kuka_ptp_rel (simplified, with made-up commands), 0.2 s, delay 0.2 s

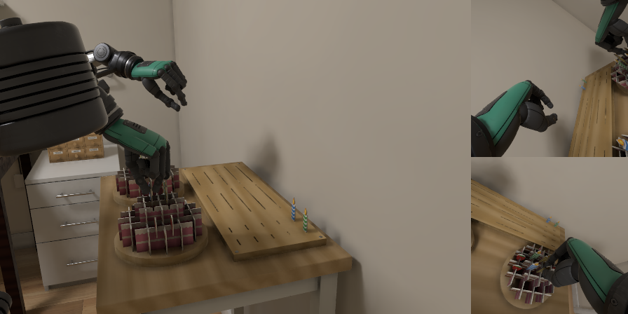R joints 116 24 -95 120 64 -94 110, 455 19 103, 4 6 -100, 97 -23 2, 0, tips 15 36 125, 17 53 126, 7 44 70, -10 41 62, -22 40 56. L joints 102 88 -78 116 117 -32 -42, 552 255 217, 57 -21 -80, -44 74 -51, 4, tips 15 -33 124, 16 -61 126, 6 -44 74, -10 -40 66, -21 -39 59. Torso joints 179. Base. Camera 399 -671 355, 29 92 -28, 95 -30 -1

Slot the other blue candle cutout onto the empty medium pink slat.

R: GRIP(3.2)
R: SET_thumb({thumb_x -0.1, thumb_y 1.1, thumb_z 0.2})
R: SET_ring({ring_x 0.0, ring_y -0.1, ring_z 1.0})
R: SET_little({little_x 0.9, little_y -1.1, little_z 0.6})
L: GRIP(4.6)
